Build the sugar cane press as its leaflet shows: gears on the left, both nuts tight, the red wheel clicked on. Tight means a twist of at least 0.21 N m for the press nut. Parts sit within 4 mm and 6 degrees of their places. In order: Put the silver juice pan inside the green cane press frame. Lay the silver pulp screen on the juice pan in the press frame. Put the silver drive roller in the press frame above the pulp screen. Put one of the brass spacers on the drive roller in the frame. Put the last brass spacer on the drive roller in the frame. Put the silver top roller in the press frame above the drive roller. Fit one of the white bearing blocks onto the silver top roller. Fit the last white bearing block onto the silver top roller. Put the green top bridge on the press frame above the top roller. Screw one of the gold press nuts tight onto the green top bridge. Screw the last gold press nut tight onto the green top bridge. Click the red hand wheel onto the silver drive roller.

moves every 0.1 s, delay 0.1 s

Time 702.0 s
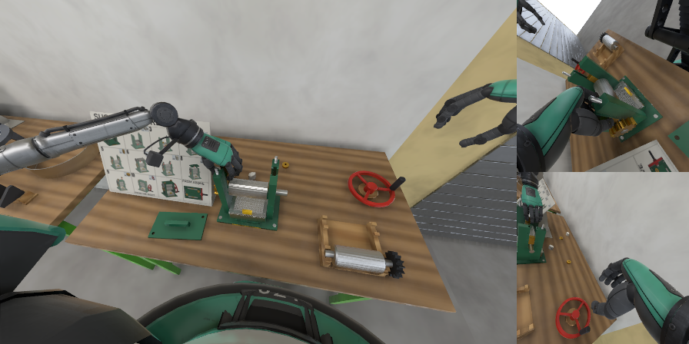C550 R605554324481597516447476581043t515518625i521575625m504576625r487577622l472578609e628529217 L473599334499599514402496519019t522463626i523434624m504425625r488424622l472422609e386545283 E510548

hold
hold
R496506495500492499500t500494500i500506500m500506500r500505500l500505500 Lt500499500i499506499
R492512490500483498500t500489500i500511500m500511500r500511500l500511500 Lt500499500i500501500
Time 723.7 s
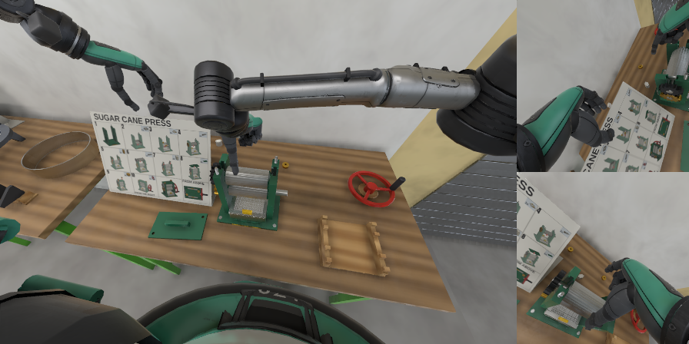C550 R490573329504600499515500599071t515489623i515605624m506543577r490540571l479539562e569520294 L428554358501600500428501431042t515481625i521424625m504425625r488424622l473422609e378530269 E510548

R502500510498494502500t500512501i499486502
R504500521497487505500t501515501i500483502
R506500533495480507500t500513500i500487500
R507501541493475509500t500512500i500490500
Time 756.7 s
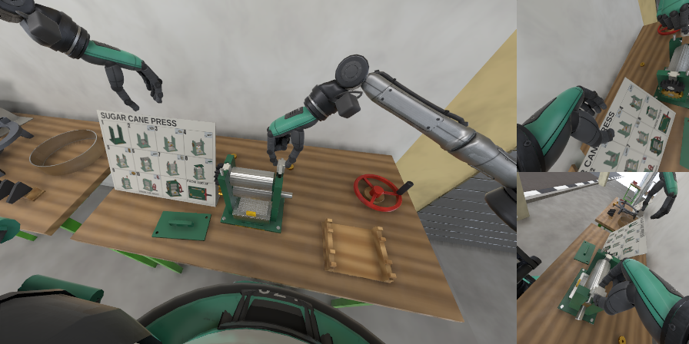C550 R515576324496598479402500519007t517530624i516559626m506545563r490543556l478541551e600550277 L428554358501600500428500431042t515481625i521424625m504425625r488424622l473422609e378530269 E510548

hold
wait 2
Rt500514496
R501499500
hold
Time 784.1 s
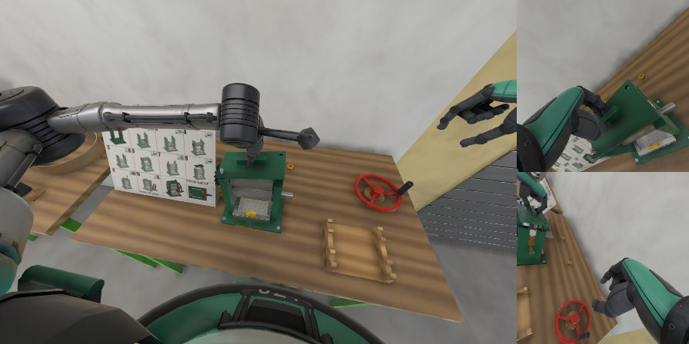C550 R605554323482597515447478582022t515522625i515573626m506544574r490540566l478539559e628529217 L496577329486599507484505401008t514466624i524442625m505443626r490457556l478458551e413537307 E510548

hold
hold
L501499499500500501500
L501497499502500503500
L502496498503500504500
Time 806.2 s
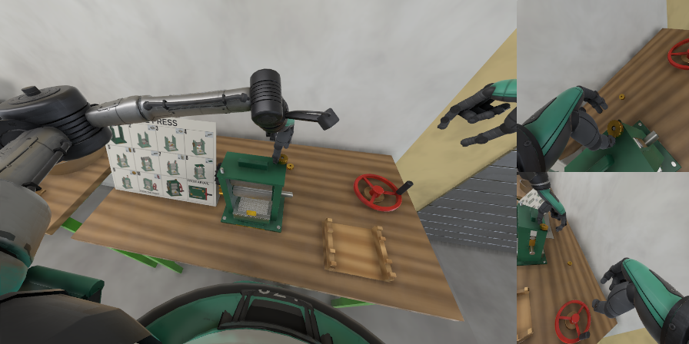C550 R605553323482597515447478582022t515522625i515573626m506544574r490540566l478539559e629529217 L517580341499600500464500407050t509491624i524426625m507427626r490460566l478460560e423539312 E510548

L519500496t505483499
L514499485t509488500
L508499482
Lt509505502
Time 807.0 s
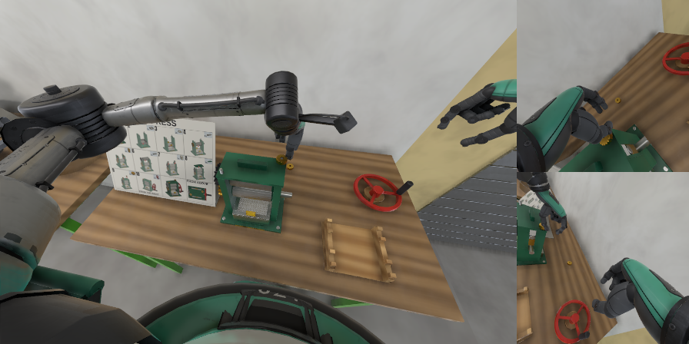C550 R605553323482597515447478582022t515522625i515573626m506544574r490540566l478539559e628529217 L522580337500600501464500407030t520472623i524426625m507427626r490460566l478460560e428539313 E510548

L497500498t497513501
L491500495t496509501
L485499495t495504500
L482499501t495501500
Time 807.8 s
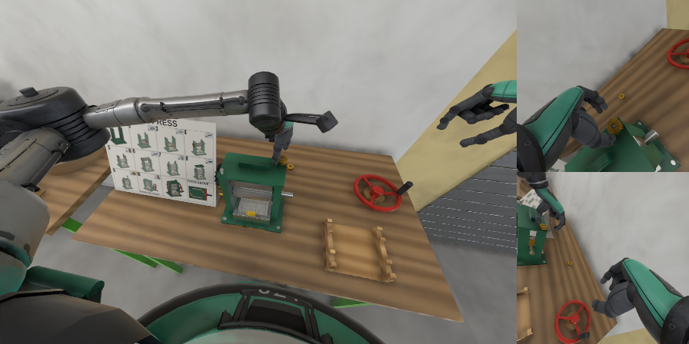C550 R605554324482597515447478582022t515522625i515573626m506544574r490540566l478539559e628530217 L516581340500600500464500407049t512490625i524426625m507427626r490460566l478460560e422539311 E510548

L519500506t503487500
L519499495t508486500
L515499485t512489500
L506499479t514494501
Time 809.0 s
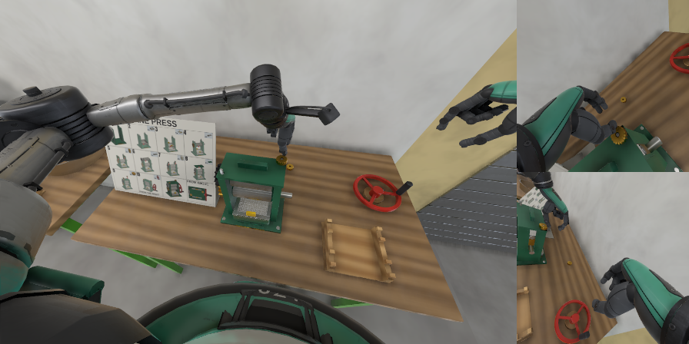C550 R605554323482597515447478582022t515522625i515573626m506544574r490540566l478539559e628529217 L518579343501600501465501406032t526474623i524426625m507427626r490460566l478460560e423539311 E510548

L517507488t492525501
L511507477t492522500
L500506471t494522500
L485506471t497525500
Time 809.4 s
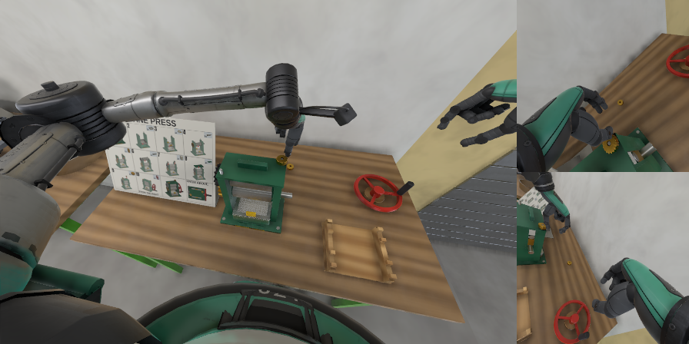C550 R605554323482597514447478582022t515522625i515573626m506544574r490540566l478539559e628529216 L523579339500600501465501406032t513474624i524426625m507427626r490460566l478460560e428538312 E510548

L476506475t499532501
L478507483t495537501
L486508489t488543501
Lt495518499
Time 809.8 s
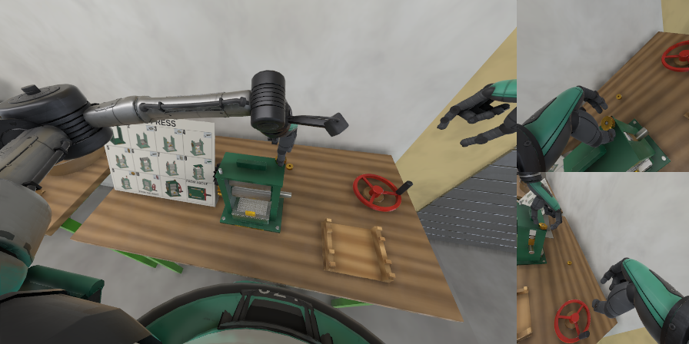C550 R605553323482597515447478582022t515522625i515573626m506544574r490540566l478539559e628529217 L517579333500600500465500407052t515493625i524426625m507427626r490460566l478460560e422538312 E510548

Lt501486500
Lt503477501
Lt503480500
hold
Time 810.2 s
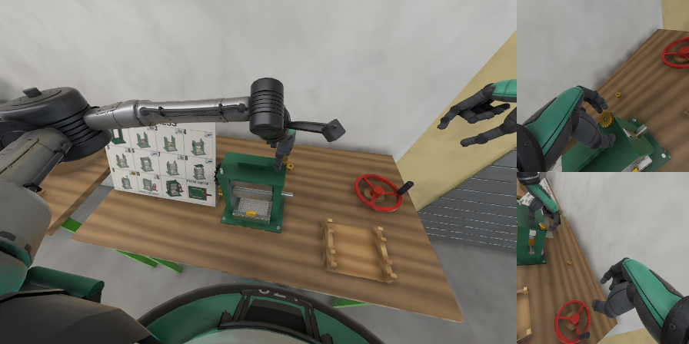C550 R605554323482597515447478582022t515522625i515573626m506544574r490540566l478539559e628529216 L516580333500600500464500407045t514486625i524426625m507426626r490460566l478460560e422539311 E510548

L500498499
hold
hold
hold
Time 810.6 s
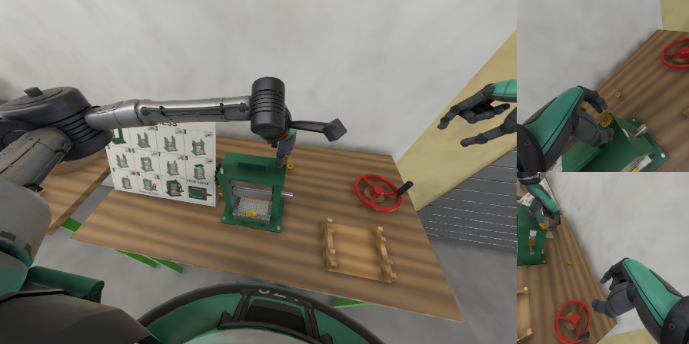C550 R605553323482597515447478582022t515522625i515573626m506544574r490540566l478539559e628529217 L517580333500600501464500407039t515480624i524426625m507427626r490460566l478460560e423539311 E510548

L501500500
Lt500501500m499502499
L500500500500501500500t500496500i500506500m499508499
L499500500500502500500t500490500i500511500m500511499
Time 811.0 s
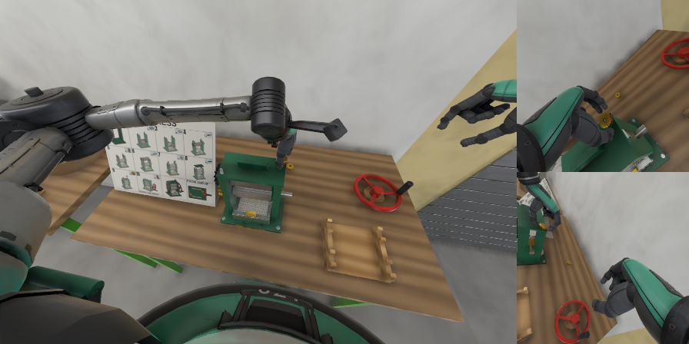C550 R605553323482597515447478582022t515522625i515573626m506544574r490540566l478539559e628529217 L517580333500600501464500407038t515480624i524426625m506427625r490460566l478460560e422539311 E510548

L499500500500503500500t500489500i500511500m500505500
L500500500500506500500t500491500i500505500m500504500
L500500500500510500500t500499500i499500500m500501500
L500500500500514500500t501488496i499505498m500507497r500500498l501500499
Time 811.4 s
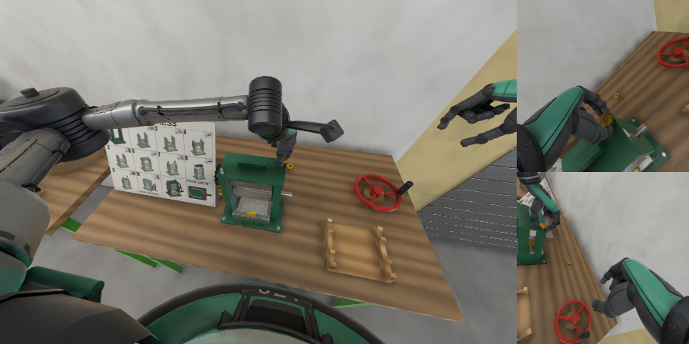C550 R605553323482597515447478582022t515522625i515573626m506544574r490540566l478539559e628529217 L517580333500600501458500409024t515474625i524436625m506434625r490460566l478460560e421539311 E510548

L500500500499518500500t502477492i498510496m499512495r500500497l501500497
L500500500499520499500t501473490i498513496m499514494e486497494
L500499500500522499500t499481494i499508498m500510497r500500497
L500499500500522499500t498479493i499509497m500510496r500500497l501500498
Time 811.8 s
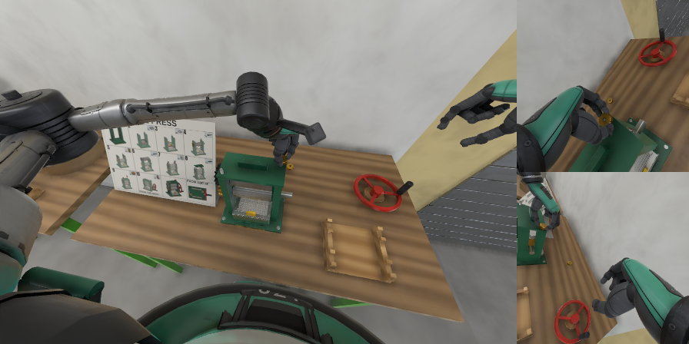C550 R605553323482597515447478582022t515522625i515573626m506544574r490540566l478539559e628529217 L517580333500600500437500422020t519472624i523437625m505436624r490460563l479460557e417539309 E510548

L500499500500522500500t496476491i499511496m500511495l501500498
L501499500500522500500t495474491i498512496m500512495r500500497l500500498
L501499500500522499500t493475491i498511496r500500497l500500498
L500499501500522499500t492475491l500500498
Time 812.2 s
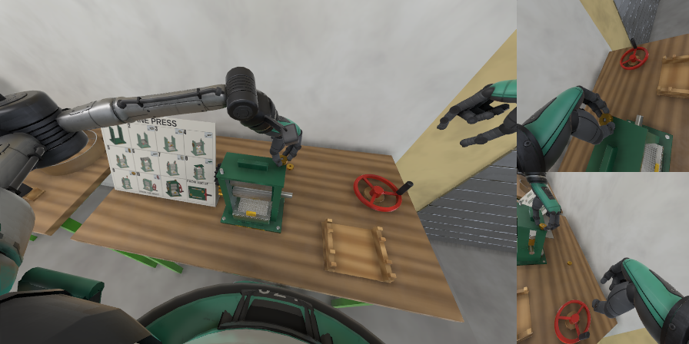C550 R605554323482597515447478582022t515522625i515573626m506544574r490540566l478539559e628529217 L517580333499600500417500445019t522472624i523438624m505437624r491460560l479460555e413539307 E510548

L500499500500519500500t490475491r500499498l500499498
L499499502500513500500t489477491i499507498l500499498
L499499503500509500500t488479492
L499499504500507500500t487480492i500504499m501511495r499499499l500499499
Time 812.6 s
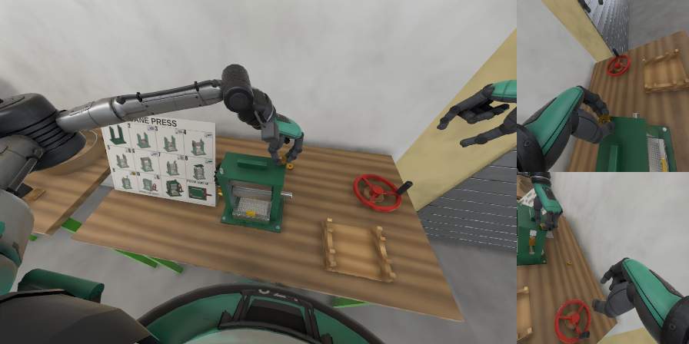C550 R605553323482597515447478582022t515522625i515573626m506544574r490540566l478539559e628529217 L517580332500600500406500465016t522470624i523441624m505437625r491459558l479459552e412539307 E510548

L499499504500507500500t486481493l500499499
L499499504500507500500t485482493i500503499m500510496r499499499
L499499503500506500500m500510496r500499499
Lt488481493i500503499m500509496r500498499
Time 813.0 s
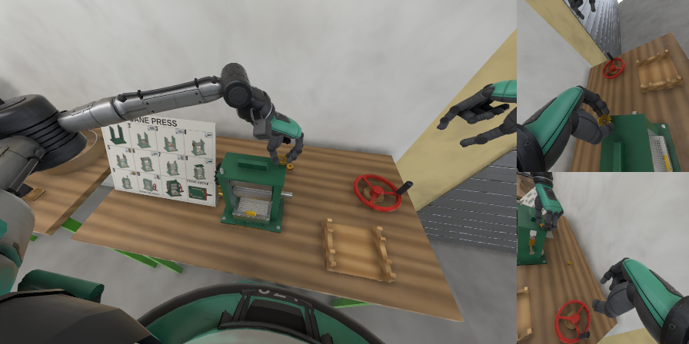C550 R605553323482597515447478582022t515522625i515573626m506544574r490540566l478539559e628529217 L517580332500600500403500474019t519472624i524439624m506436625r490459557l478458551e412540307 E510548

L500500503t488482493
Lt488481493
hold
L500500501500500500500t488478492i499505498m500511495
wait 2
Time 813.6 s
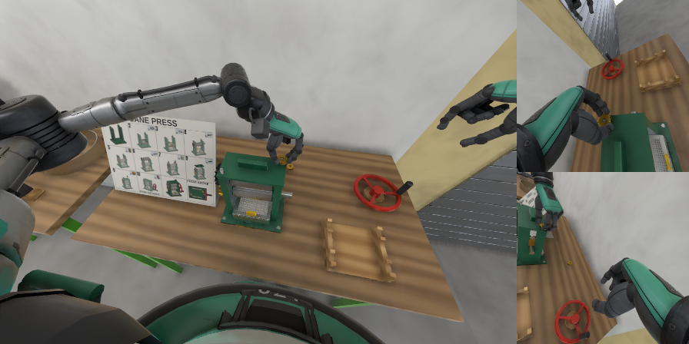C550 R605553323482597515447478582022t515522625i515573626m506544574r490540566l478539559e628529217 L517580332500600500403500475020t518472624i524439624m506436625r490457556l478458551e412540307 E510548

hold
L500500503500499500500t496485495i499503499m500509496
L500500504500496500500t497495499i500501500m500503499
L500500504500489501500t500501500i500499500m499500500
L500500503500480501500t499501500i500498500m500499500
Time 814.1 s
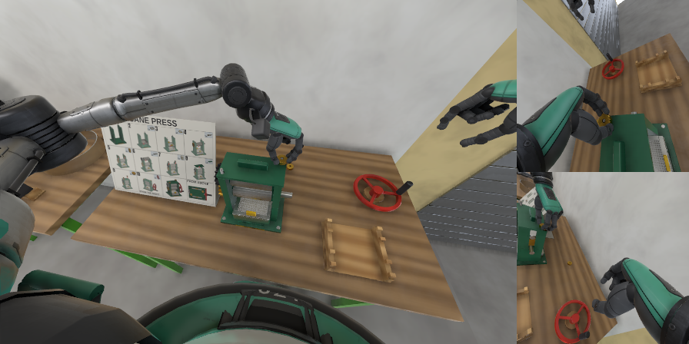C550 R605553323482597515447478582022t515522625i515573626m506544574r490540566l478539559e628529217 L517580332501600500404500473020t518473624i524439624m506435625r490457556l478458551e412540307 E510548

L500500502500465501500t499501500i500498500m500498500
L499501501500453501500t499501500i500498500m500497500
L500500501501446500500t499505500i500494500m500494500r500501501l500501501
L500499501501448500500t498506500i500491501m500494500r500501502
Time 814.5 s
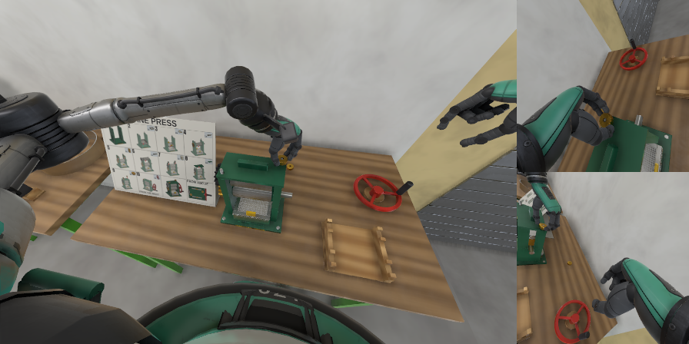C550 R605554323482597515447478582022t515522625i515573626m506544574r490540566l478539559e628529217 L517580333500600499424499435026t517476624i524436624m506433625r490457556l478458551e414539308 E510548

L501499500501465500500i499490501r500502506l501502505
L500499500501485501500t498501500i499495501r500501504l501501504e513497505
L500500500m500499500l501502504
Lr500502503l500501504
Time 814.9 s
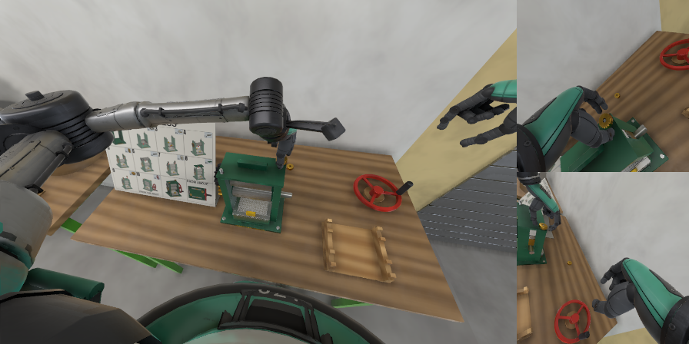C550 R605554323482597515447478582022t515522625i515573626m506544574r490540566l478539559e628529217 L517580333501600500464500407039t516481624i524426625m506427625r490459561l479460555e422540311 E510548

Lr500502503
Lr500501503
Lr500500502
L498500500l501500501
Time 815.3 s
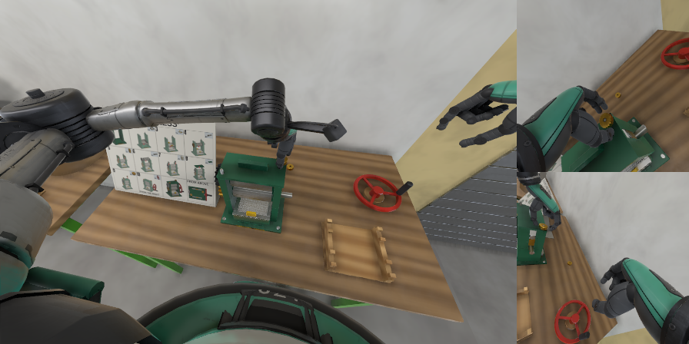C550 R605554323482597515447478582022t515522625i515573626m506544574r490540566l478539559e628529217 L517580333500600500465500407038t515480624i523427625m506427625r490461564l478461559e423539311 E510548

Lr500499502
hold
hold
hold
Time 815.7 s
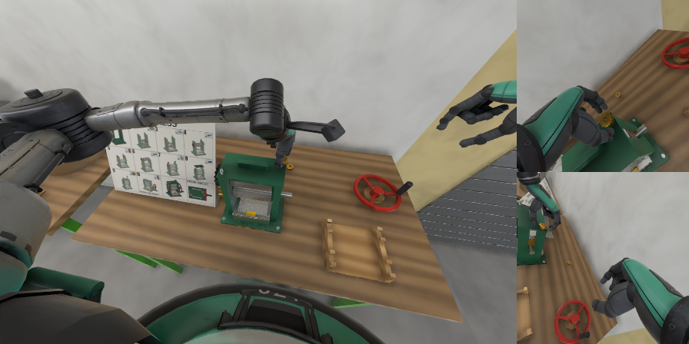C550 R605554323482597515447478582022t515522625i515573626m506544574r490540566l478539559e628529217 L517580333500600500464500407038t515480624i523427625m506427625r490460566l479461560e422539311 E510548

L500500500500501500500t500498500i500503500m500502500
L500500500500502500500t500492500i500508500m500508500
L500500499500504500500t500494500i500506500m500506500
L500500499500507500500t500492499i500503499m500503499r500500499l500499499
L500500500500512500500t501483496i499506498m500506498r500500497l500500498
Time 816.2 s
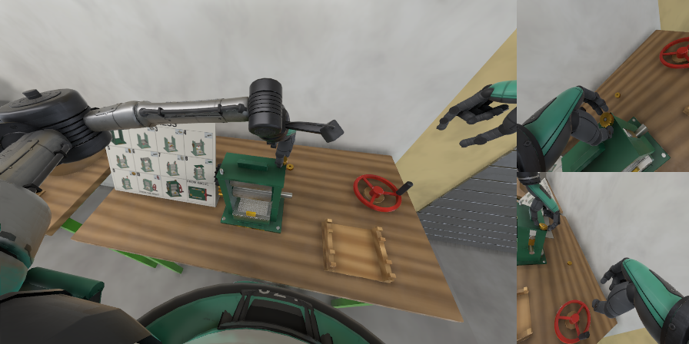C550 R605554323482597515447478582022t515522625i515573626m506544574r490540566l478539559e628529217 L517581333500600500462500408028t515475624i523433625m506433625r490460566l479461560e421540311 E510548

L500500500500516500500t502474491i499511497m500510496l501500497
L500499501500519500500t502473490i499511497m500511496r500500497l501500497
L500499501500520499500t501473490i499513496m499512495r500500497
L501499501500522499500r500500497l500500497
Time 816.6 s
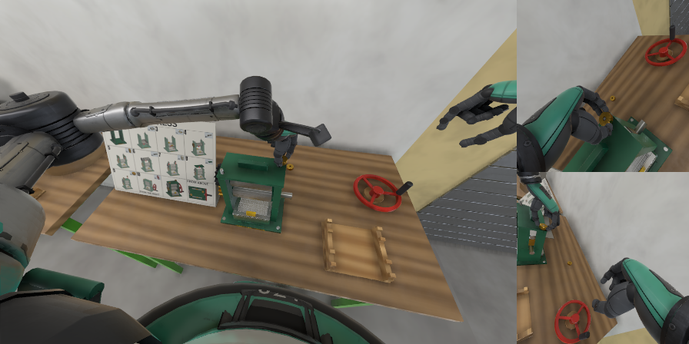C550 R605554324482597515447478582022t515522625i515573626m506544574r490540566l478539559e628529217 L517581333499600500444500417022t517471624i523435625m506434624r490460563l479461557e417540309 E510548

L501499501500522500500t498474490r500500497
L501499501500522500500m501511496r500500497l500500498e490497496
L500499501500522499500t495474490r500499497l500499498
L500499501500523499500
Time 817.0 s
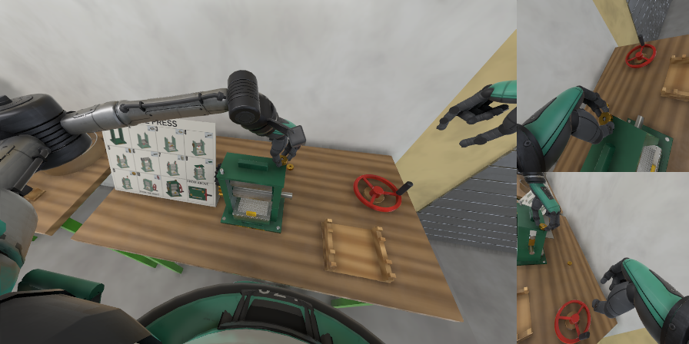C550 R605554323482597515447478582022t515522625i515573626m506544574r490540566l478539559e628529217 L517581333499600500422500437020t521470623i524436624m505436624r490460560l479461554e413540307 E510548

L500499501500523500500
L500499501500523500500t490475490r499499498l500499499
L501499500500521499500
L501499500500514499500t489474490l500499499
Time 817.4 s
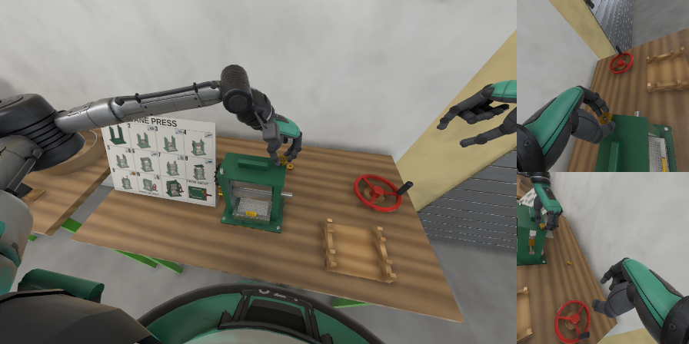C550 R605554323482597515447478582022t515522625i515573626m506544574r490540566l478539559e628529217 L516581333499600501407500464020t523470624i524435624m506436624r490459557l479460552e412540306 E510548

L500499502500506500500
Lt489474490i499508498r500498499l500499499
hold
hold
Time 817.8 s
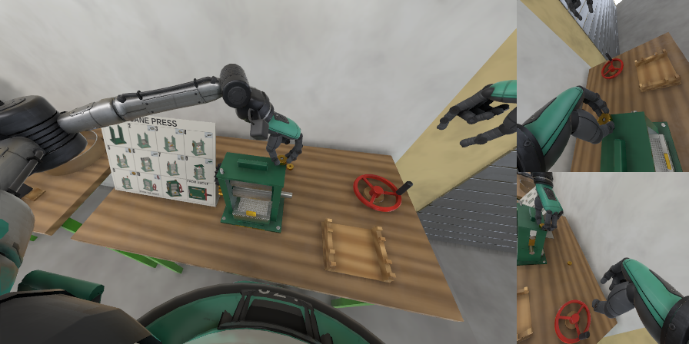C550 R605554323482597515447478582022t515522625i515573626m506544574r490540566l478539559e628529217 L517581332500600500403500475018t521470624i524438624m506435624r490458556l478458551e412540307 E510548

L500499503500504500500t488475490
L500499503500508500500
L500499503500510500500t487477490
L500499503500510500500
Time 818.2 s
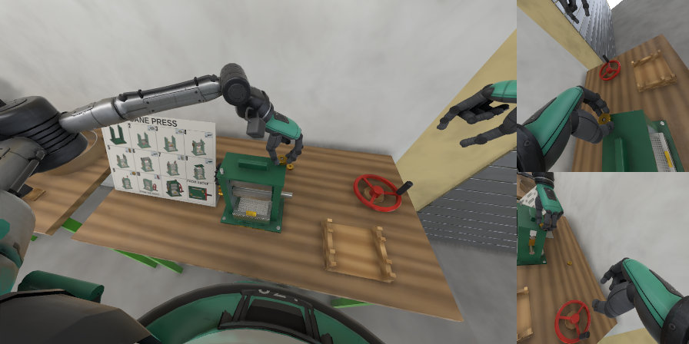C550 R605554323482597515447478582022t515522625i515573626m506544574r490540566l478539559e628529217 L517581332500600500402500482018t521470624i524438624m506435624r490457556l478458551e412540307 E510548

L500499503500511500500t486477491
L501499503500510500500e505498503
L501499502500508500500
L500499503501506500500
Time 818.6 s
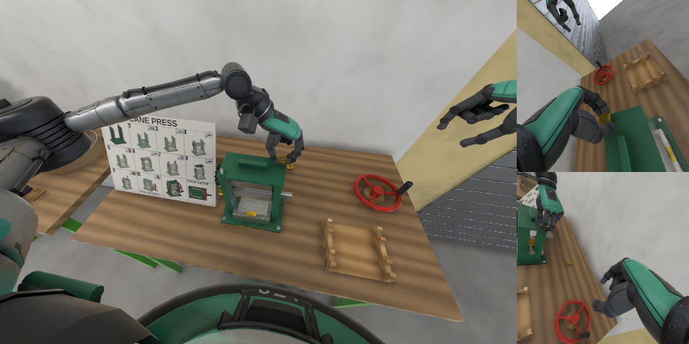C550 R605553323482597515447478582022t515522625i515573626m506544574r490540566l478539559e628529217 L517580332500600500400500495019t520470624i524438624m506435624r490457556l478458551e413541307 E510548

L500499505501504500500t487477491i499504499m500510496
L500499506500503500500t488478491i499502499
L501499506500503500500t488479491
L501499506500504500500
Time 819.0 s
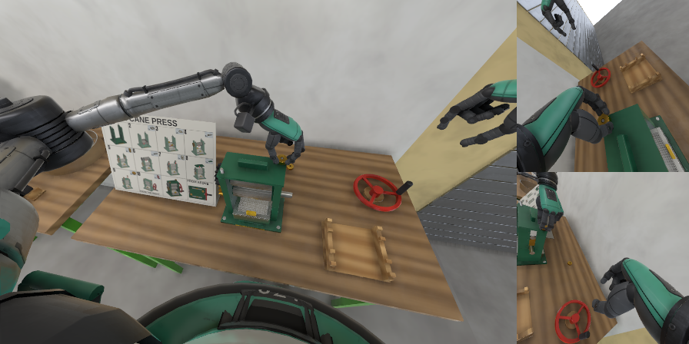C550 R605553324482597515447478582022t515522625i515573626m506544574r490540566l478539559e628529217 L517580332500600499400500501017t519470624i523440624m506434625r490457556l478458551e414541308 E510548

L501499506501506500500
L501499506501508500500t488478491i500504499m500512495
hold
hold
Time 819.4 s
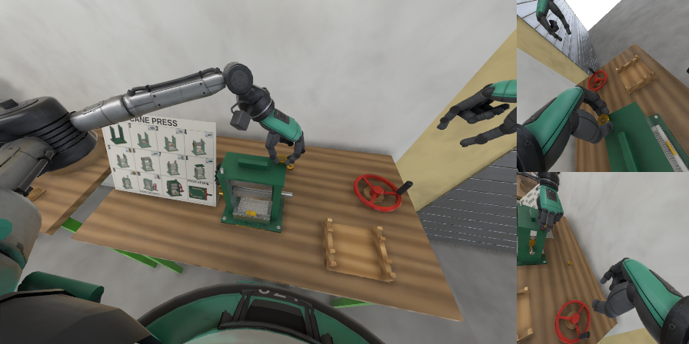C550 R605553324482597515447478582022t515522625i515573626m506544574r490540566l478539559e628529217 L517580332500600500400500509017t520469623i523440624m506434624r490457556l478458551e415541308 E510548

hold
L501501502500500500500
hold
Li499501499
hold
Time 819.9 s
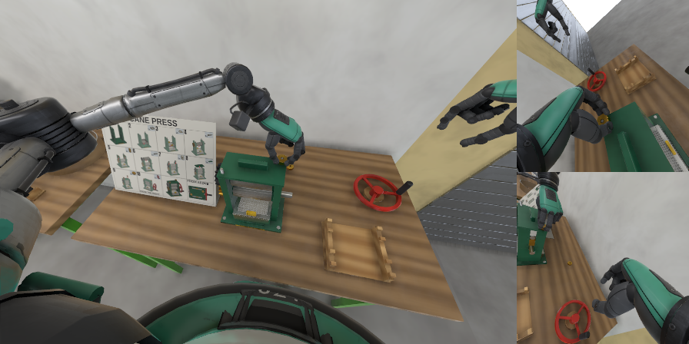C550 R605553323482597515447478582022t515522625i515573626m506544574r490540566l478539559e628529217 L517581331500600500400500510016t519469623i524442623m506434624r490457556l478458551e415542308 E510548

Lt494481493m500511496
Lt494491497i500501500m500505498
Lt500501500i501501500m500501500
L501500503t499501500i501499500m500499500
Lt499502500i500498500m500498500
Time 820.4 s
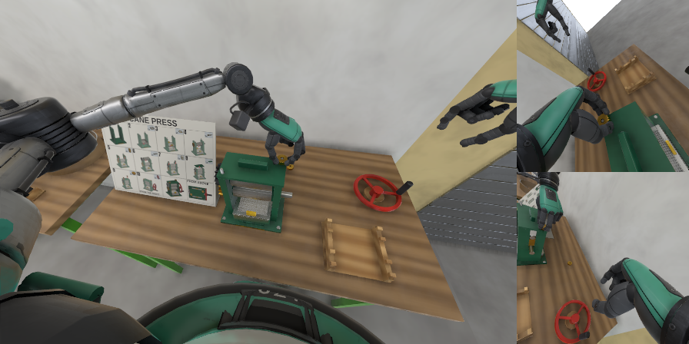C550 R605553323482597515447478582022t515522625i515573626m506544574r490540566l478539559e628529217 L517581331500600500400500510018t521470624i524441623m506434625r490457556l478458551e415542308 E510548

Lt498502500i500497500m500497500
Lt497503500i500496501m500496500
Lt495508500i500490501m500494500r500502504l501502504
Lt493508500i500490501m500496500l500501503
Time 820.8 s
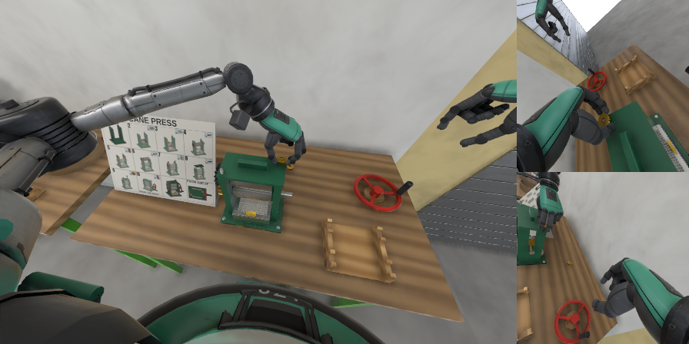C550 R605553323482597515447478582022t515522625i515573626m506544574r490540566l478539559e628529217 L517581332500600500400500510025t520474624i524437624m507430625r490457556l478458551e415541308 E510548

Li500492501r500502507l501502506
Lt498502501m500499501r500500504
Lr500500503l500500503
Lr500500502l500500502
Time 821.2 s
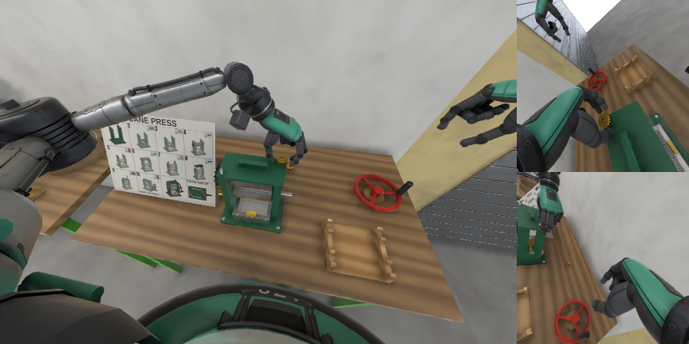C550 R605554323482597515447478582022t515522625i515573626m506544574r490540566l478539559e628529217 L517581332500600500400500510039t514481624i524427625m507427625r490459562l479461557e415541308 E510548

Lr500500502l500500502
Lr500500502l501501502
Lr500500502
L500500501t500494500i500503501m500505500r500501502
L499499505t500489500i500509501m500510500
L499498508500501500500t500496499i500501500m500502499
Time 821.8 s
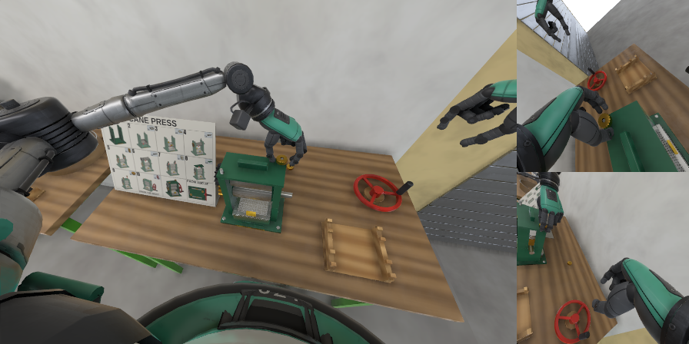C550 R605554323482597515447478582022t515522625i515573626m506544574r490540566l478539559e628529217 L517581332500600500400500510034t515478625i524428626m507429626r490459566l479461559e415541308 E510548

L500499507500503500500t501489497i499505498m500505498r500500498l500500499
L500499503501505500500t502480493i498507497m499507496r500500497l500500497
L500500500500509500500t503472490i498513496m499512495l501500497
L501499499500514500500t502476492m499509497r500500497
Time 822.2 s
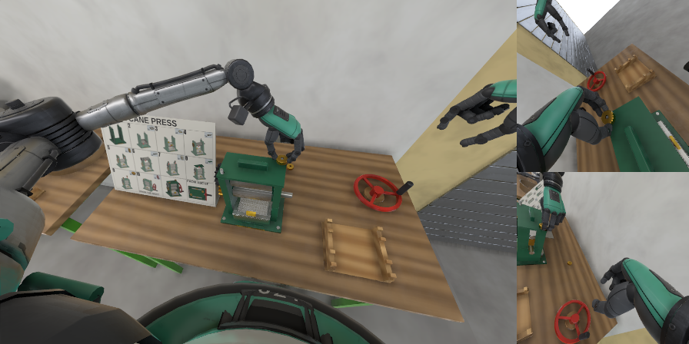C550 R605553323482597515447478582022t515522625i515573626m506544574r490540566l478539559e628529217 L516580334500600500401500515021t516470623i523432625m506437623r490460564l479461558e416542308 E510548

L501499499500518500500t502475491i499514496r500500497l501499497
L501499499500519500500t501476491
L501499499500520500500t500474490i498517495m500507497r500500497
L500499498500521500500m500507498r500500497l500500498
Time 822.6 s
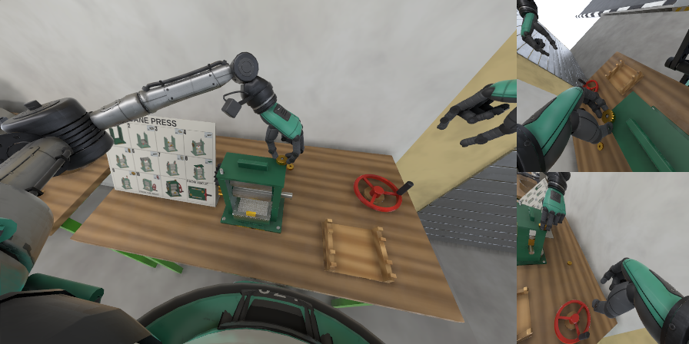C550 R605554323482597515447478582022t515522625i515573626m506544574r490540566l478539559e628529216 L516580334500600500407500537019t518469624i524431625m505439623r490460561l479460554e420543310 E510548

L500499498500521500500t498474490l500500498
L499499498500519500500e515497505
L499499497500515501500t499474490i499520494r500499498l500499499
L498499496500510501500
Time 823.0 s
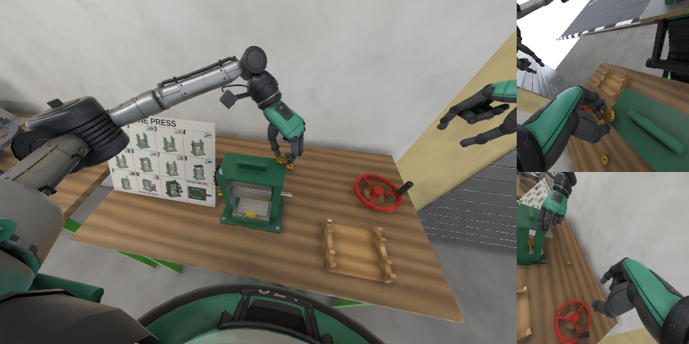C550 R605554323482597515447478582022t515522625i515573626m506544574r490540566l478539559e628529216 L517580334501600500420501560015t515467623i522431625m505443622r490460558l479460552e426543311 E510548

L497500496500508501500t502478492i499521494m501502500l500499499
L496500496500508501500t507486496i500517496m500503500r499499499l500499499
L495501497500508501500i500514497m500502500
L494502497499507501500t507495499i500512497m500501500r500499499
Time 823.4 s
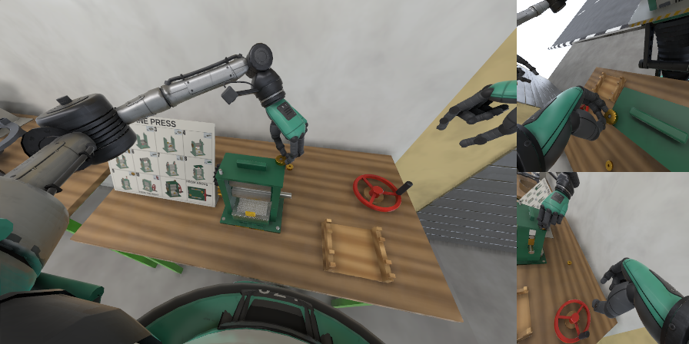C550 R605554323482597515447478582022t515522625i515573626m506544574r490540566l478539559e627529217 L517580334501600501427500568002t509456620i523433626m506444622r490459557l478459551e429543313 E510548

Lt507499500i499510498m500498501r500499499
Lt507502501i499508498m500496501
Lt507505502i500506498m500495501r500499499
Lt507507503i500505499m501495502r500499500
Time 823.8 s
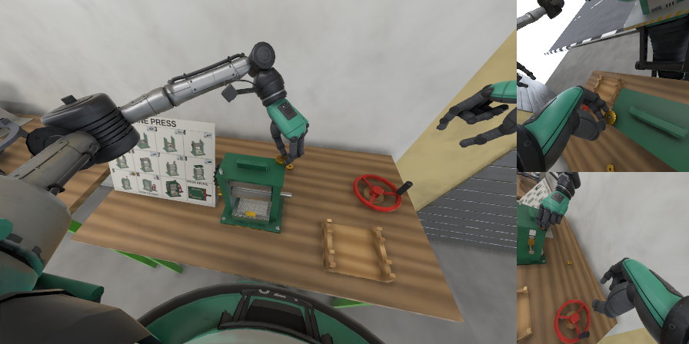C550 R605554323482597515447478582022t515522625i515573626m506544574r490540566l478539559e627529217 L517580334501600500430500572005t508457620i523433626m506442623r490458556l478458551e431543313 E510548

L498499500500500500500t507508503i500504499r500500502l500500501
Lr500501503l501501502
L498501500t507504502i499505499m500501500l501501503
Lt503501501r500501502
